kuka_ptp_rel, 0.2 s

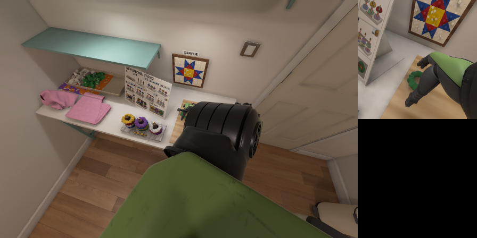R joints -28 43 88 -41 104, 319 -499 841, 27 13 -95, 33 -94 -3, 96, tips 15 -12 123, 24 106 124, 6 106 126, -10 40 66. Torso joints 873. Base. Head -58 60. Camera 85 -57 1611, 26 -42 -87, -85 -53 0

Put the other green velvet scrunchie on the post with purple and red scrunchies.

PTP_REL {A1 1.78, A2 0.05, A3 -1.10, A4 -4.99, A5 0.85}
